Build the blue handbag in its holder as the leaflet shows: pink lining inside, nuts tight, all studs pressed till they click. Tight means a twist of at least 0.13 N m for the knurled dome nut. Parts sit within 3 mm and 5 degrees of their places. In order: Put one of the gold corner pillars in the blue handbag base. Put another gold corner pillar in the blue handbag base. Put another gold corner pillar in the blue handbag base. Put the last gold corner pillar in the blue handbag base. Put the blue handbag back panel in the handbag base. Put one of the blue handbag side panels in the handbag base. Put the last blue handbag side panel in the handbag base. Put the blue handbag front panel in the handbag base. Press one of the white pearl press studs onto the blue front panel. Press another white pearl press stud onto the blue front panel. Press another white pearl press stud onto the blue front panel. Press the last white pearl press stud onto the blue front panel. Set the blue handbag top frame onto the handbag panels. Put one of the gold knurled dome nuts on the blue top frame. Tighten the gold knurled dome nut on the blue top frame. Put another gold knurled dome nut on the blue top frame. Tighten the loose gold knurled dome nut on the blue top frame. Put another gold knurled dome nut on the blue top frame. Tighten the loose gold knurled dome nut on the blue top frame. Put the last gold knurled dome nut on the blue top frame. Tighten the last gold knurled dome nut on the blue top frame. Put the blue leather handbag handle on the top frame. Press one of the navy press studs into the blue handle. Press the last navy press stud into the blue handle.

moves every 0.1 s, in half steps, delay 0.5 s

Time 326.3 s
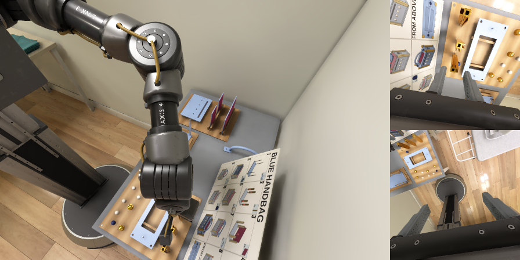C555 R399563248500600500446500416110e361481198 L490657275500600500410500543035e482559328

L500506500500500500464
hold
hold
L500500500
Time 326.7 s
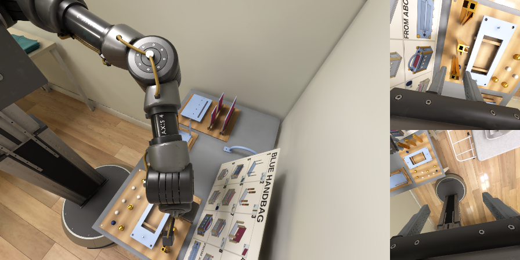C555 R399563248500600500446500416110e361481198 L491665275500600500409500542035e480565326

hold
hold
L500498500
L500482500
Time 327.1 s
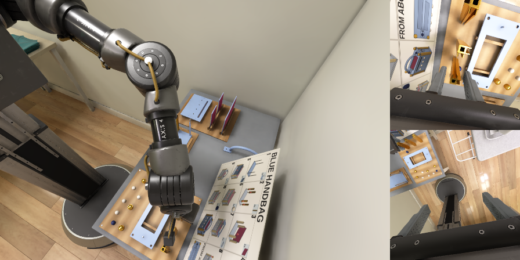C555 R399563248500600500446500416110e361481198 L491668275500600500410500543035e480566326

L500462500e512468508
L501430503e520446513
L500410514
L504418550
L505444589
